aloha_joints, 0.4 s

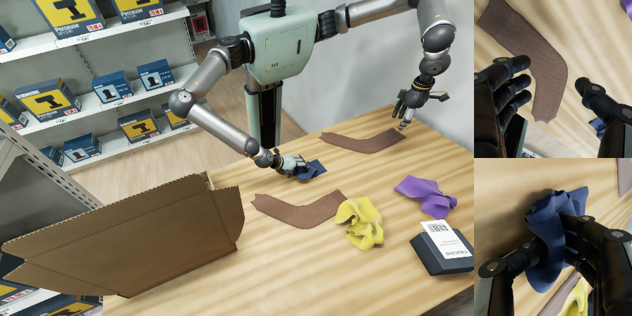R joints 86 53 -120 104 -19 20 54, 498 -106 28, 4 74 -67, 1 67 75, 14, tips 0 -14 143, 23 15 146, 0 18 147, -23 15 146. L joints 120 45 -124 97 -76 19 -86, 550 310 181, 0 0 -100, 71 -71 0, 50, tips 0 35 145, 23 -33 147, 0 -33 146, -23 -33 147. Torso joints 732. Base. Camera 983 -494 805, -65 15 -74, 35 93 -12
[2.097, 0.785, -2.162, 1.700, -1.320, 0.331, -1.508, 0.40, 0.000, 0.035, 0.145, 0.023, -0.033, 0.147, 0.000, -0.033, 0.146, -0.023, -0.033, 0.147, 1.508, 0.927, -2.102, 1.814, -0.336, 0.346, 0.941, 0.11, 0.000, -0.014, 0.143, 0.023, 0.015, 0.146, 0.000, 0.018, 0.147, -0.023, 0.015, 0.146, 0.732, 0.000, 0.000, 0.000]

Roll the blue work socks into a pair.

[2.097, 0.785, -2.162, 1.700, -1.320, 0.331, -1.508, 0.40, 0.000, 0.035, 0.145, 0.023, -0.033, 0.147, 0.000, -0.033, 0.146, -0.023, -0.033, 0.147, 1.537, 0.914, -2.102, 1.832, -0.380, 0.312, 0.962, 0.00, 0.000, -0.008, 0.141, 0.023, 0.012, 0.145, 0.000, 0.011, 0.145, -0.023, 0.011, 0.145, 0.732, 0.000, 0.000, 0.000]
